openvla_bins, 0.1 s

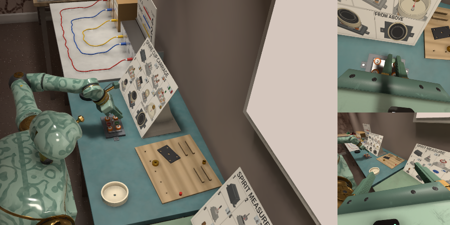R -140 340 1159, 38 -39 84, 92 10 -37, 110. L -221 11 1904, 50 54 68, 27 65 -71, 11. Base. Camera 1347, 8 -76 -65

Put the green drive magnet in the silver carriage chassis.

128 128 128 128 128 128 255 126 132 133 128 128 128 0 128 128 128
